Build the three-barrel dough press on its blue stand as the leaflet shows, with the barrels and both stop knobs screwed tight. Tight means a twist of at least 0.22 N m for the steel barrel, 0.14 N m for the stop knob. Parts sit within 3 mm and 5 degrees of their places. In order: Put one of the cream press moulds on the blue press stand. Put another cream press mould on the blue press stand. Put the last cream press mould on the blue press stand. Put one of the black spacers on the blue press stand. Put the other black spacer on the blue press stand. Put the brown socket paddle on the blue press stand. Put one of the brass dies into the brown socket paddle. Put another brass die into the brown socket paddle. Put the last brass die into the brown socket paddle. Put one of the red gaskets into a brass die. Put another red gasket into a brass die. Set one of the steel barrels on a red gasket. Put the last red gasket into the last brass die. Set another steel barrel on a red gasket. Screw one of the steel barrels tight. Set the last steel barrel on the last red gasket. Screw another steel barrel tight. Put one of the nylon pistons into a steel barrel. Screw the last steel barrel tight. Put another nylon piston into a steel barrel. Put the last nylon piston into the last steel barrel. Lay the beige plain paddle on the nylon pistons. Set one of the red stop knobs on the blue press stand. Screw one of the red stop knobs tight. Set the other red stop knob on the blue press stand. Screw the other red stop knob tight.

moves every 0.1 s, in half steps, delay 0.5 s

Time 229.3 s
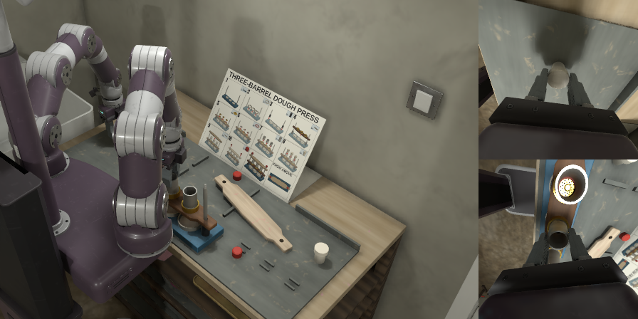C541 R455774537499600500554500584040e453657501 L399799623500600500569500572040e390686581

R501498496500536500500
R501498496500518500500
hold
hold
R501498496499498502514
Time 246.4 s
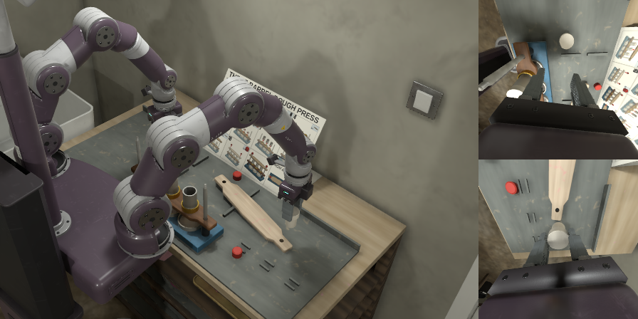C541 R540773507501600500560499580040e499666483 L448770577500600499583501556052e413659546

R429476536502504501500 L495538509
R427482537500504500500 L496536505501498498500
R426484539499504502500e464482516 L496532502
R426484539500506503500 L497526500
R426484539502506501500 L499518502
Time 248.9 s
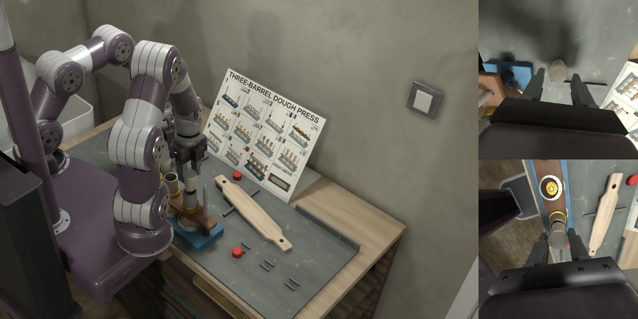C541 R469758524500600500569500572040e458645484 L444794589500600500575500566052e419677561

R501500498
L500498497
R500500497
L500498497
R500498497
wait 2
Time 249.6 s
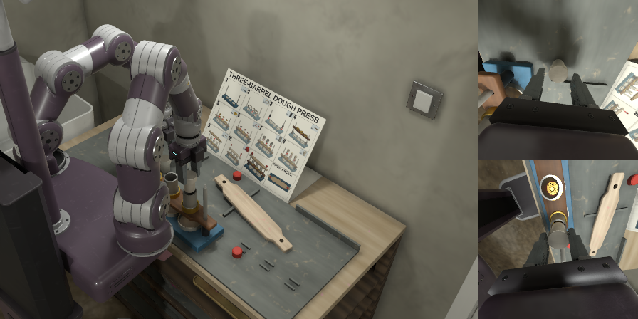C541 R470759524500600500569500573040e458646484 L444794589500600500575500566052e419677561

L500502500
R497502497 L500506500
R497506497 L500510497
R498508499 L500514497
R498512499 L501516498
R497516497 L500514500
R497518497 L498510499
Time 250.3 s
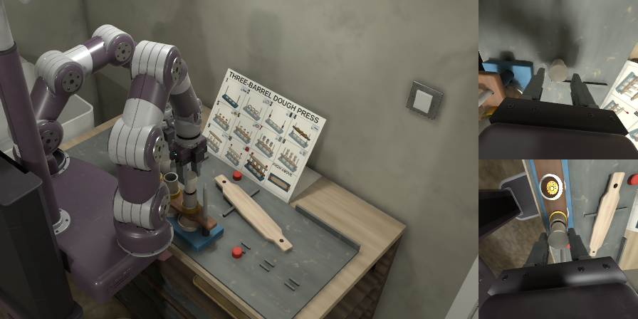C541 R470759523500600500569500572040e458646484 L444794589500600500575500566052e419678561

R500518497 L498508499
R500518497 L500506497
R500518497
R500516497 L498500499
R498512499
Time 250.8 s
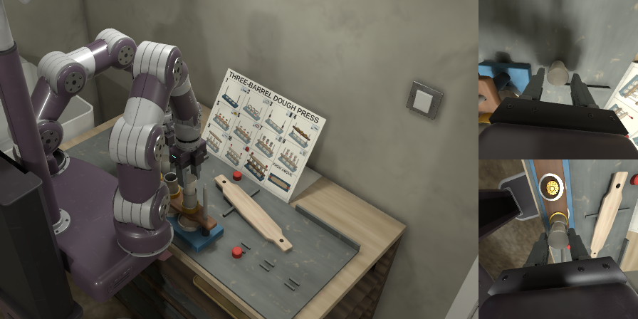C541 R469763523500600500569500572040e458648487 L444798589500600500575500566052e420681562

R498508499
R498506499
R498504499
hold
R500500497
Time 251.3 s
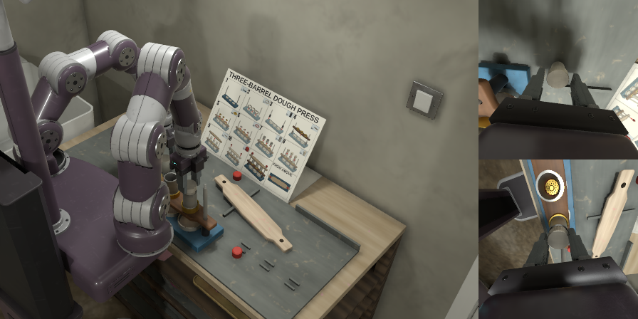C541 R469768523500600500569500572040e460650490 L444800589500600500575500566052e420682563

R500500497500500500510 L500498497500500500485
hold
hold
hold
hold
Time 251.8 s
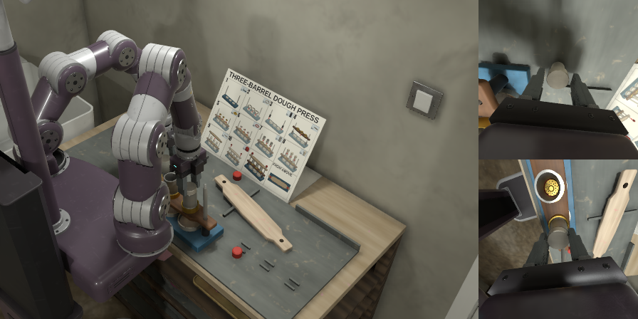C541 R469770523500600500569500572040e460651491 L444800589500600500575500566052e420682563

hold
R498490499 L498492499
R498482499 L498482499
R500470500 L498468499
R504460501500500500505 L498456499
R516460512 L500442497
R531468525500500500509 L503430497
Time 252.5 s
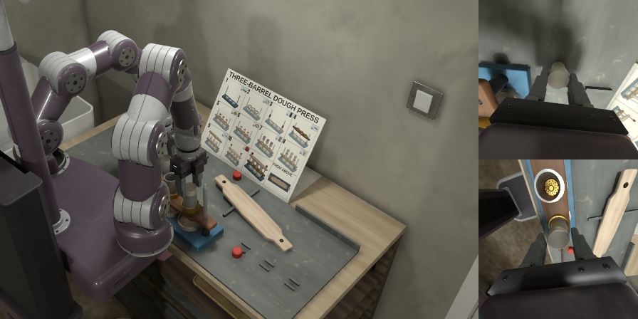C541 R469770523500600500569500572050e460651491 L444800589500600500575500566040e420682562

R551482542 L511422491
R567496551500502500507 L520418483
R574508549 L525418474
R572518542501502498504 L531418468
R570534524503506500500 L532420464
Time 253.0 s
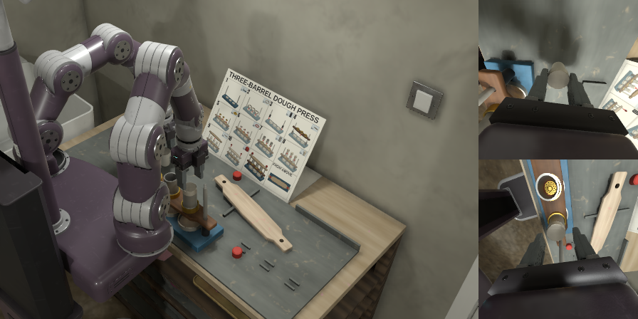C541 R471762525500600500569500572055e459647486 L444790588500600500575500566040e418675560

R571548510504510501504 L532422461499500502500
R574556501506512500500 L528440450499498502500
R572560497504512498504 L523460438
R569560497503512500500 L518480422500496500500
R562558499504512501500 L513492413499494502500
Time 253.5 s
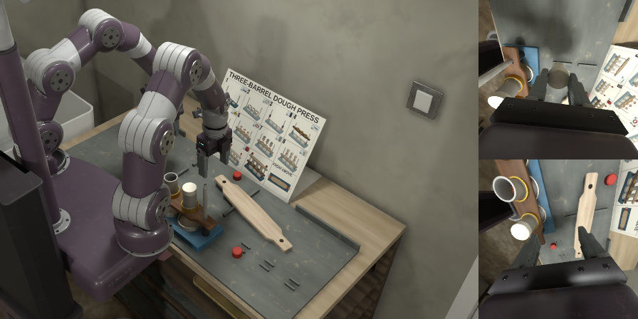C541 R488761537499600500570501572074e468653495 L450769584500600500575499566040e414661550

R549558498503510500500 L510498413497492500500
R534558498501506498500 L509498417498492499500
R517558499 L504498426
R506554500503502497504 L497500431497498500500
R498548499 L489502440497498500500
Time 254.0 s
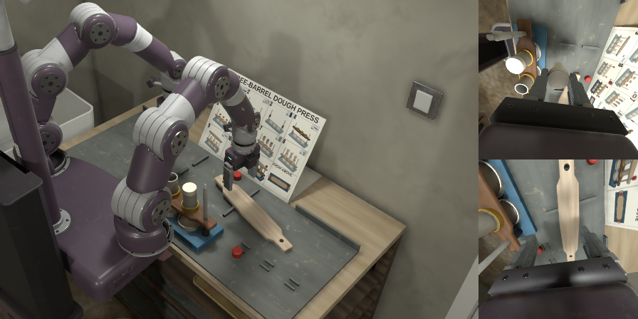C541 R509778539496600503578501563082e486668502 L457755567500600501573500568040e413652536

R497542497501500498500 L485502450
R496534499 L483504459
R497524500 L482506469
R498516499 L486508477
R498508499501500498503 L492508485
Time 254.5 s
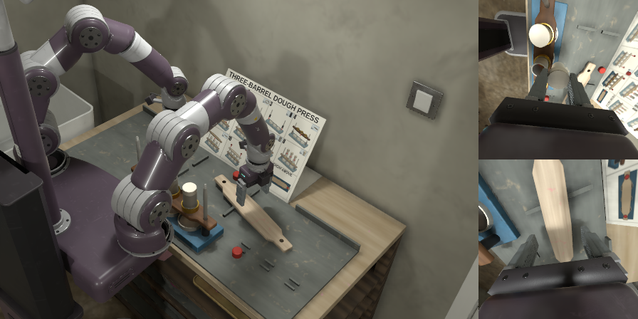C541 R516794539497600504580500560086e492680506 L459756547500600500570500572040e412649527

R498504499 L495506493
R498500499500500500494 L497506497
hold
hold
hold
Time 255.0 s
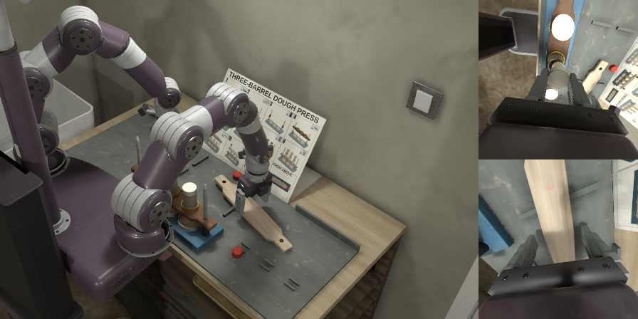C541 R516801539497600504580500560086e494685507 L455757538500600500569500572040e410649524

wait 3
R497502500 L498500499
R497506500500500500497 L498502499
R497512500500500500507 L498506499
R497518500500500500504 L498508499
R497522500 L497512497
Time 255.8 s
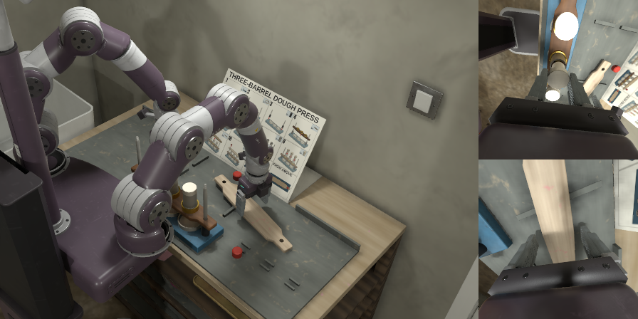C541 R516802538497600505580500560084e494685507 L455759537500600500569500572040e411649524

R497520500 L497516497
R497514500 L498518499
R497510500 L497520500
R497506500 L497520500
R498504499500500500503 L497518500
